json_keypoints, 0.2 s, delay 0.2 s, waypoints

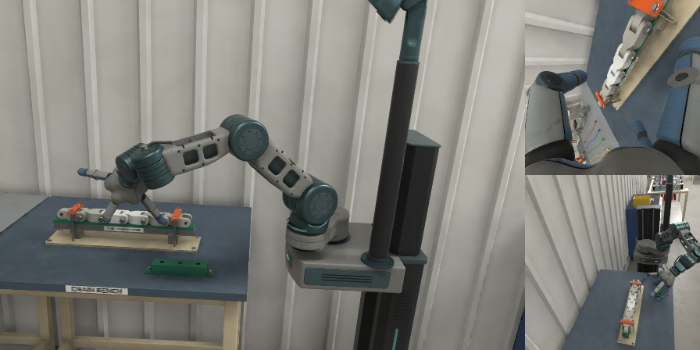R 651 83 190, 35 -71 -61, 37 71 -60, 117, tips 0 -68 157, 124 0 138, 0 68 158, -125 0 138. Base. Camera 302 1239 636, -3 -96 -29, -100 1 6
{"arm": {"points": [608.5, 167.6, 263.2, 625.4, 34.4, 230.7, 676.4, 131.4, 148.4], "thumb": [0.0, -67.9, 157.3], "index": [124.1, 0.0, 137.9], "middle": [0.0, 68.2, 157.6], "ring": [-124.6, 0.0, 137.6]}, "base": [0.0, 0.0, 0.000]}

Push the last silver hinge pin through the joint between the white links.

{"done": true}
